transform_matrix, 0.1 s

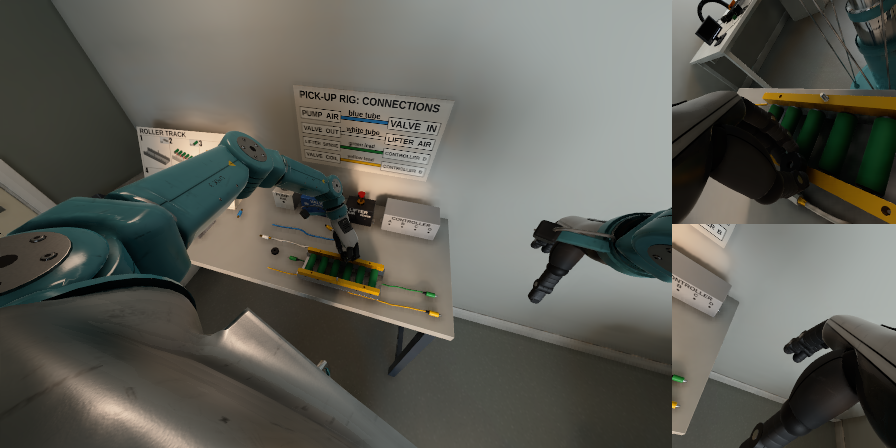R 458 -114 347, 0 0 -100, 100 0 0, 96, tips 15 -12 123, 21 106 124, 4 106 125. L 465 266 69, 0 0 -100, 27 96 0, 19, tips 17 -29 124, 23 -63 125, 6 -63 125. Base. Head 35 47. Camera 102 46 667, 56 39 -73, 57 -82 0
right matrix: -0.001 1.000 0.000 0.458 1.000 0.001 -0.001 -0.114 -0.001 0.000 -1.000 0.347; gripper: 0.096; thumb: 0.015 -0.012 0.123; index: 0.021 0.106 0.124; middle: 0.004 0.106 0.125
left matrix: -0.963 0.269 -0.003 0.465 0.269 0.963 0.004 0.266 0.004 0.003 -1.000 0.069; gripper: 0.019; thumb: 0.017 -0.029 0.124; index: 0.023 -0.063 0.125; middle: 0.006 -0.063 0.125
base: 0.000 0.000 0.000
head: 0.613 0.821

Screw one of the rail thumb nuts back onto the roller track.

right matrix: 0.000 1.000 -0.001 0.459 1.000 0.000 0.000 -0.114 0.000 -0.001 -1.000 0.347
left matrix: -0.967 0.253 0.002 0.467 0.253 0.967 -0.004 0.265 -0.003 -0.003 -1.000 0.070; gripper: 0.005; thumb: 0.016 -0.032 0.123; index: 0.023 -0.062 0.125; middle: 0.006 -0.062 0.124
